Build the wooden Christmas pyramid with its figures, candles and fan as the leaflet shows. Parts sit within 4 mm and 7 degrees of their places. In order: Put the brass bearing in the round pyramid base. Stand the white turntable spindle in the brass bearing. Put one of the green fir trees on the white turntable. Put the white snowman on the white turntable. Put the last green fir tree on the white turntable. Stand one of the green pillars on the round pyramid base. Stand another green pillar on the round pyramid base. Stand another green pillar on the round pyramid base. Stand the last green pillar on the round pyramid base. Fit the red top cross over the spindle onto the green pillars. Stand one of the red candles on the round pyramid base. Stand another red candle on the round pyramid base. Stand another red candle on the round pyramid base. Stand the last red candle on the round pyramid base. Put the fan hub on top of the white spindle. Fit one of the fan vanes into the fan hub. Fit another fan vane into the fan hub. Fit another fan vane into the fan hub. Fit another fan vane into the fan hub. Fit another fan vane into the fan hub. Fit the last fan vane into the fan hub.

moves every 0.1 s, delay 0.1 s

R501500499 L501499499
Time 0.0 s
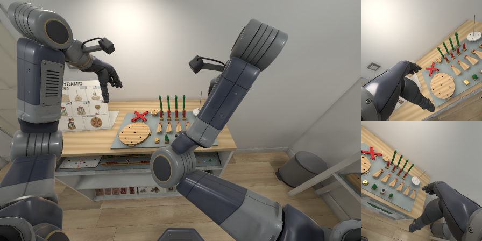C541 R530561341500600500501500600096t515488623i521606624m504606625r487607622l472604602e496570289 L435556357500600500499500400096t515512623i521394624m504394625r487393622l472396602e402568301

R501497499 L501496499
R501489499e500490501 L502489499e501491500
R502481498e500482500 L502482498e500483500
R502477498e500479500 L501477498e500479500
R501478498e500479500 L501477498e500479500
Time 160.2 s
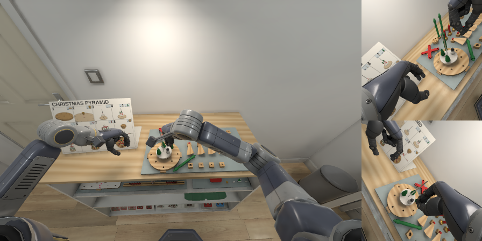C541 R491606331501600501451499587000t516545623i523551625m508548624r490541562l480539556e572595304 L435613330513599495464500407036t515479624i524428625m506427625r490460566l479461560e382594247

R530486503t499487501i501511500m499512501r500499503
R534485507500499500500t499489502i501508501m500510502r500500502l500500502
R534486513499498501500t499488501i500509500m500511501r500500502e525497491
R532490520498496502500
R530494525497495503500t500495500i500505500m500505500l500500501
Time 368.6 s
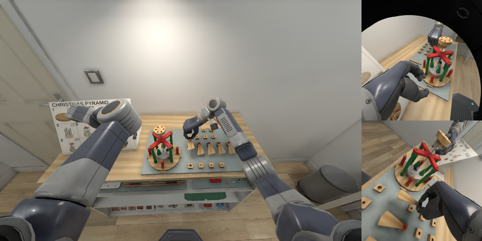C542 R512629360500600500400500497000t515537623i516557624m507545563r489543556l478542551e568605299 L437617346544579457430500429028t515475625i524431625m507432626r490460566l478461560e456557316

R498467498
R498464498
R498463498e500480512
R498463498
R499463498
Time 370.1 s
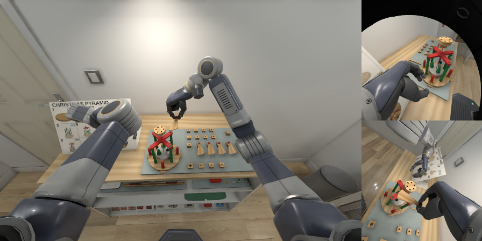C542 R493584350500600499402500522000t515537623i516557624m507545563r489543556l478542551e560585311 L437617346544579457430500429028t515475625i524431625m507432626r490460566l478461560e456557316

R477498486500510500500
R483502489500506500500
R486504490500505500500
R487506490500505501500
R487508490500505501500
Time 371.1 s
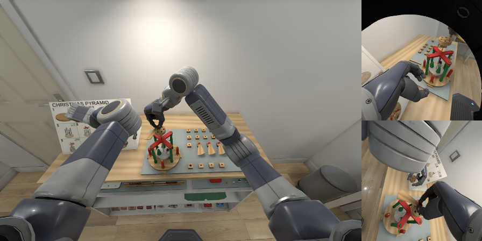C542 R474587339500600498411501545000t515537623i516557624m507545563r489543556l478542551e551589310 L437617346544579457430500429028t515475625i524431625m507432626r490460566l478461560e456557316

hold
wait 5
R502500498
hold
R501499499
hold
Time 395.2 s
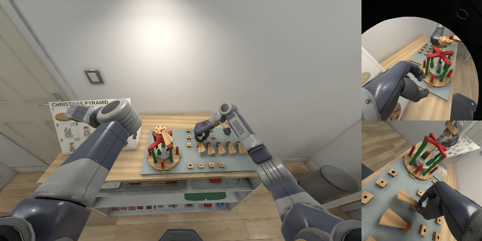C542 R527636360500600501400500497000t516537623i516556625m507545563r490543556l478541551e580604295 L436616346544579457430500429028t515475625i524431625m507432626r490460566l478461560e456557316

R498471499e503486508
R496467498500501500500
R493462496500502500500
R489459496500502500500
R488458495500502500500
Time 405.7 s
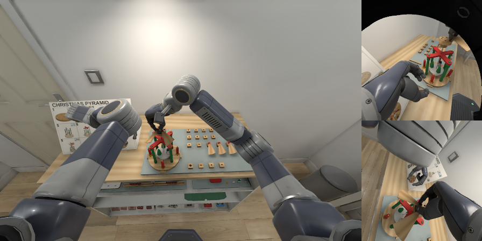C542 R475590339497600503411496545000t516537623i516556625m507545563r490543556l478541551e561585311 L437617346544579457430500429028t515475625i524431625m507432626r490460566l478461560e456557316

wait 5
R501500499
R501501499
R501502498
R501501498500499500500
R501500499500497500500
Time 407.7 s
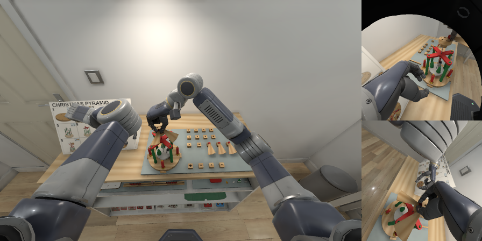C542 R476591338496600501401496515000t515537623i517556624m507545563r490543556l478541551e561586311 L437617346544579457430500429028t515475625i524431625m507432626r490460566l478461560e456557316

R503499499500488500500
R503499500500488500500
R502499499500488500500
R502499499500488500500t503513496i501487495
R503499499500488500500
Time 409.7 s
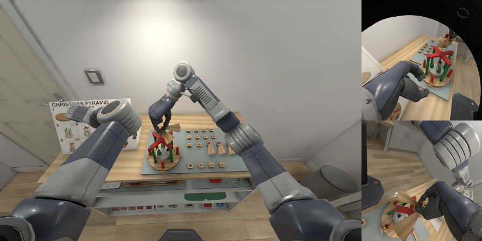C542 R479591339496600498417496445000t516537623i517556625m507545563r490543556l478541551e551578314 L437617346544579457430500429028t515475625i524431625m507432626r490460566l478461560e456557316

R501500499
hold
hold
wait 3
R502500498
hold
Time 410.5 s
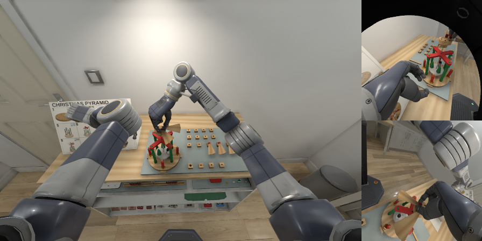C542 R479591339496600498417496445000t516537623i517556625m507545563r490543556l478541551e551578314 L437617346544579457430500429028t515475625i524431625m507432626r490460566l478461560e456557316

hold
hold
R500499498t501507498i501493498
Rt500499500i500499500
R500498498i500501500
R501498498
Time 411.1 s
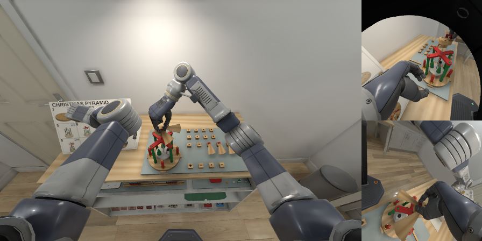C542 R479591339496600498417496445000t516537623i516557625m507545563r490543556l478541551e551578314 L437617346544579457430500429028t515475625i524431625m507432626r490460566l478461560e456557316

R501498498
hold
Ri500499500
Rt500501500
Ri500498499
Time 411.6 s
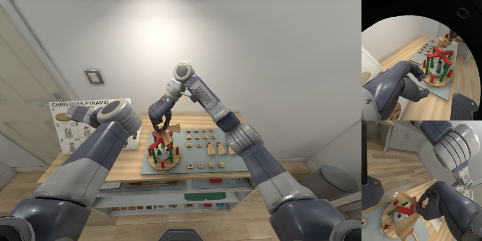C542 R479590339496600498417496445001t516535623i516559625m507545563r490543556l478541551e551578314 L437617346544579457430500429028t515475625i524431625m507432626r490460566l478461560e456557316

hold
Rt500502499i500498499
hold
hold
R501500498
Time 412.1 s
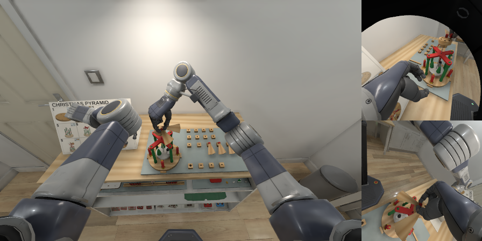C542 R479590339496600498417496445001t516535623i516558625m507545563r490543556l478541551e551578314 L437617346544579457430500429028t515475625i524431625m507432626r490460566l478461560e456557316

Rt501502500
Ri501498500
R501501499
Rt500503499
R501501498i500497499
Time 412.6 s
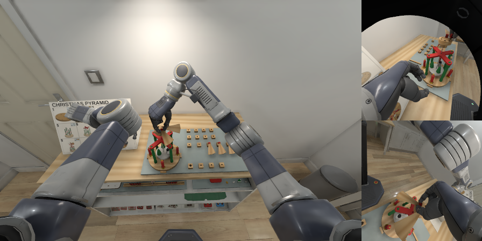C542 R479591339496600498417496445001t517536624i517558625m507545563r490543556l478541551e551578314 L437617346544579457430500429028t515475625i524431625m507432626r490460566l478461560e456557316

hold
hold
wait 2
Ri500497499
hold
hold
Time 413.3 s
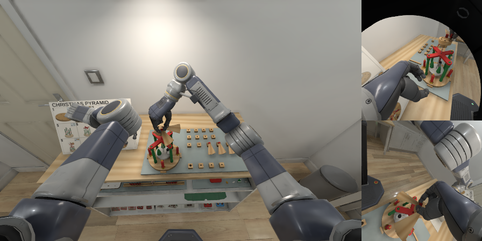C542 R479591339496600498417496445000t517536623i517558625m507545563r490543556l478541551e552578314 L437617346544579457430500429028t515475625i524431625m507432626r490460566l478461560e456557316

Rt499503500i500496499m499499511r501498509l501498508
Rt499509498i501491497m500499508r500498507l501498506
Rt500514495i502486494m500500503r500500502l500500502
Rt501514495m500500497r500500497l500500498
Rt502514495i503485495r500500497l500500498
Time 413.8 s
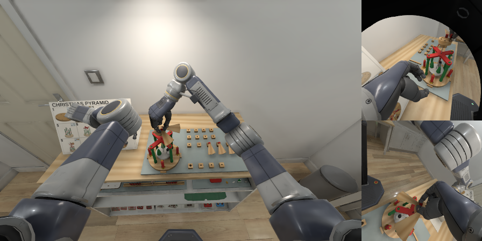C542 R479591339496600498417496445000t516537624i516557625m507544570r490541563l479540557e552578314 L437617346544579457430500429028t515475625i524431625m507432626r490460566l478461560e456557316

Rm500500497r500501497l501501498
Rm500500497r500501497l501501498
Rm500500497l500501498
hold
Rt501515495i501486494m500501498r500501498l500501498
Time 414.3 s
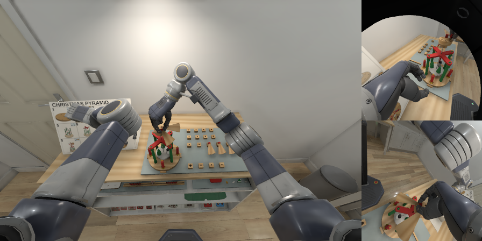C542 R479591339496600498417496445000t516537624i518556625m506544565r490542558l479541553e552578314 L437617346544579457430500429028t515475625i524431625m507432626r490460566l478461560e456557316

hold
hold
hold
hold
hold
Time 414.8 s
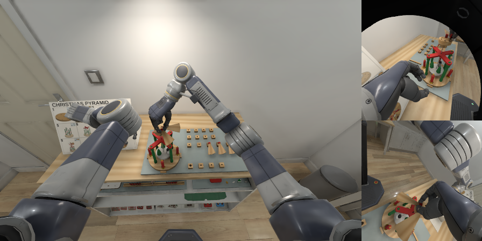C542 R479591339496600498417496445000t516537624i516556625m506545563r490543556l479542551e552578314 L437617346544579457430500429028t515475625i524431625m507432626r490460566l478461560e456557316

R501500499
R501500500499500499500
R501500500498500499500
R500500500497500499500
R500500500497500499500
R501500500497500499500t502515494
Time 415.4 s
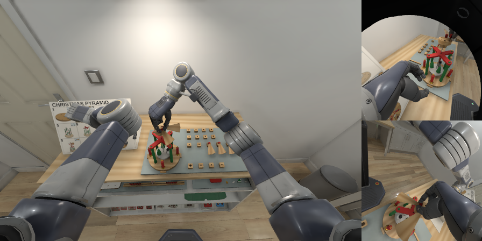C542 R479591339497600495416495445000t516537624i516556625m506545563r490543556l479542551e550577314 L437617346544579457430500429028t515475625i524431625m507432626r490460566l478461560e456557316

R501500500497500499500
R501500500497500499500
R500500499497500499500
R500499499497500499500
R501499499497500499500
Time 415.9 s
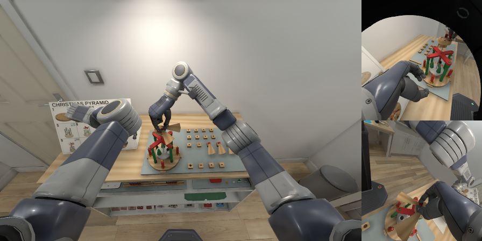C542 R479591339499599489416493446000t516537623i516556625m506545563r490543556l479542551e548576314 L437617346544579457430500429028t515475625i524431625m507432626r490460566l478461560e456557316

R501499499497500499500
R500499500498500499500
R500499500499500499500
hold
hold
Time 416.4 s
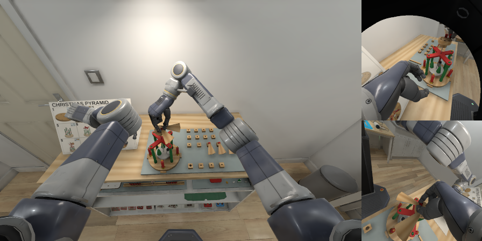C542 R479591340501599484416493446000t516537623i516556625m506545563r490543556l479542551e546574314 L437617346544579457430500429028t515475625i524431625m507432626r490460566l478461560e456557316

hold
Rt503514495
hold
hold
hold
hold
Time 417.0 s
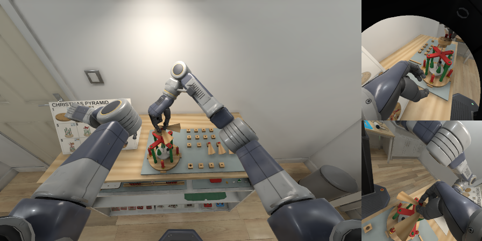C542 R479591340501599484416493446000t517537623i516556625m506545563r490543556l479542551e546574314 L437617346544579457430500429028t515475625i524431625m507432626r490460566l478461560e456557316

R501500498
R502500497
R502500497
R502500497t501511496i502490496
Rt500504499i500496499
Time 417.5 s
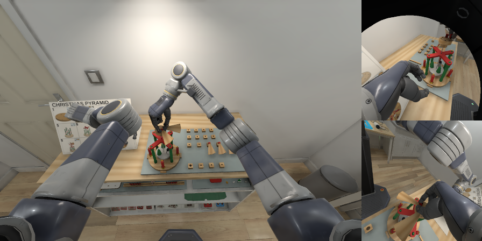C542 R479591339501599484416493446000t517537623i516556625m506545563r490543556l479542551e546575314 L437617346544579457430500429028t515475625i524431625m507432626r490460566l478461560e456557316

R502500497t500499500i500501500
Rt500498500i500502500
R501499497t500497500i500502500
R501499497
R502499497
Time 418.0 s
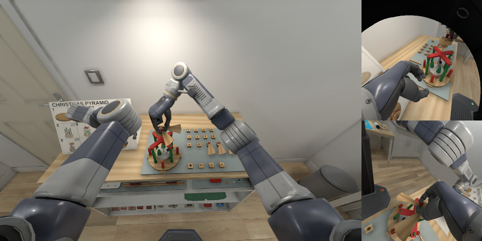C542 R480591339501599484416493446003t516534624i516559625m506545563r490543556l479542551e547575314 L437617346544579457430500429028t515475625i524431625m507432626r490460566l478461560e456557316

Ri500502500m500500502r500498502l500499501
Rt499499500i499503500m500500504r500498506l500498505
Rm500499504r500500505l500499504
Rt499498501m500499507r500499503l500499503
Rm500500504r500500502l501498503
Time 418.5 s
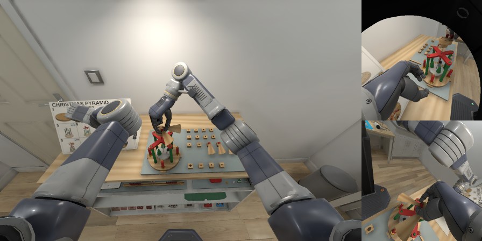C542 R480591338501599484416493446005t516533624i515562625m507544567r490541561l478540555e547576314 L437617346544579457430500429028t515475625i524431625m507432626r490460566l478461560e456557316

Rm500501504r500500502l501498503
Rm500500502r500500502
Rm500500502r500500502l500500502
Rm500500502r500500502
Rr500500502
Rl500501501
Rm499499501
R501497498
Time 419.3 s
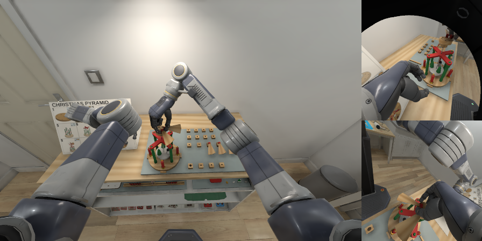C542 R480591338501599484416493446007t515531625i515562625m507544573r490541565l479539560e547576314 L437617346544579457430500429028t515475625i524431625m507432626r490460566l478461560e456557316

R502495498
R502494498e501493501
R501494498
R501494499t499504500i500497500
R500496500t500505499i501496499l500500499
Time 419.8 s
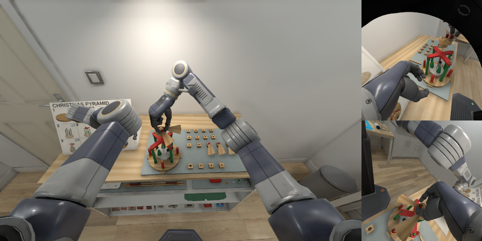C542 R480590338501599484416493446006t515531625i515562625m506543574r490541566l479539560e548575314 L437617346544579457430500429028t515475625i524431625m507432626r490460566l478461560e456557316

R500497501t500504500i500498500l500499500
R500499501t500505500i500496501l500499500
R500499501i500498501
R500499500t500505500i501495500l500501500
Rt500505500i501493499
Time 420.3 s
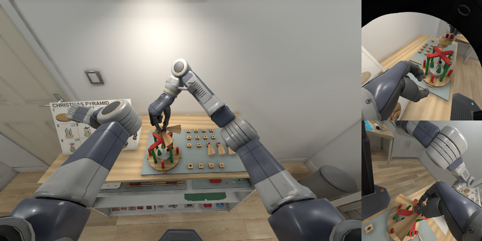C542 R480589339501599484416493446000t515538625i516557626m506543574r490541566l479538560e546573314 L437617346544579457430500429028t515475625i524431625m507432626r490460566l478461560e456557316

Rt500501499i500496499
Rt500507498i501492498m500500499l500500499
Rt501514495i502487495m501500497r500500497l500500497
Rt502518493i503483493l501500497
Rm500500497r500500497
Rm500500497r500500497l501501498
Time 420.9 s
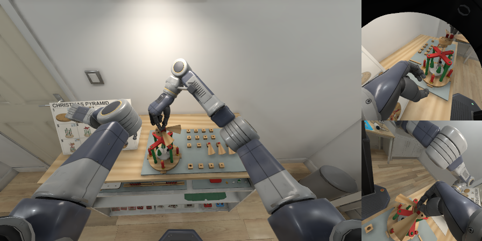C542 R480589339501599484416493446000t515543624i518552625m507543572r490541563l479539557e546573314 L437617346544579457430500429028t515475625i524431625m507432626r490460566l478461560e456557316

Rm500500497l500500498
Rm500500497r500500497l500500498
Rm500500497r500500497l500500498
Rm500500497l500501498
R501500499m500500497r500501497l500501498
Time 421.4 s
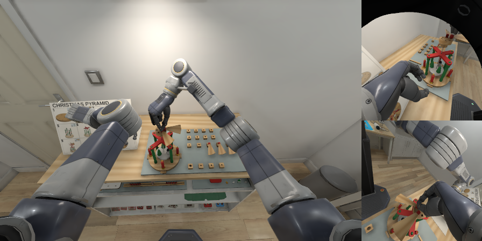C542 R480589339501599484416493446000t515543624i520552626m506543566r491541559l479540553e546573314 L437617346544579457430500429028t515475625i524431625m507432626r490460566l478461560e456557316

R501500500m500500497l500501498
R501500501m500501498r499501498
R502500501r499501499l500501499
R502500500m500502499r499501499
R501501500m500501499r500502499
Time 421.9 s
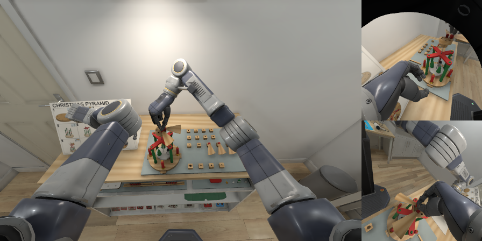C542 R480589340501599484416493446000t515543624i520552626m506544563r490542556l478542551e546572314 L437617346544579457430500429028t515475625i524431625m507432626r490460566l478461560e456557316

hold
Rr500501500
R501501499
hold
R502501499
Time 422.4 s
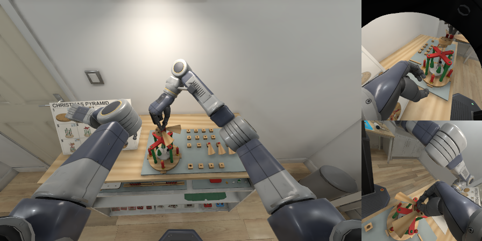C542 R480590341501599484416493446000t515543624i520552626m506545562r490543556l478542551e546572314 L437617346544579457430500429028t515475625i524431625m507432626r490460566l478461560e456557316

hold
R501500499
R501500499
R501501499
R501501499
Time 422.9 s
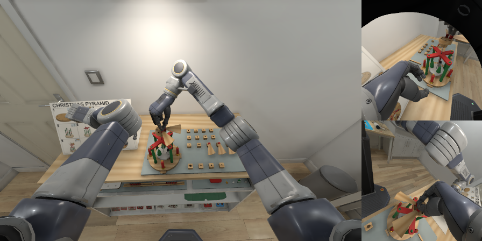C542 R480590341501599484416493446000t515543623i520552626m506545562r490543556l478542551e546573314 L437617346544579457430500429028t515475625i524431625m507432626r490460566l478461560e456557316

R501499498
hold
R501500499
hold
hold
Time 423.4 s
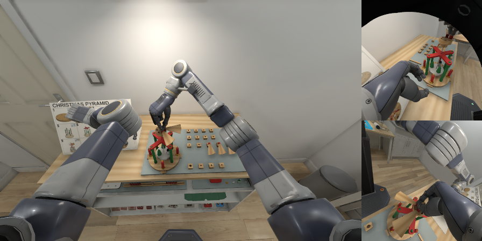C542 R480590341501599484416493446000t515543623i520552626m506545562r490543556l478542551e546573314 L437617346544579457430500429028t515475625i524431625m507432626r490460566l478461560e456557316

hold
R501499498
R501495498
R502491498
R502486499
R503484500
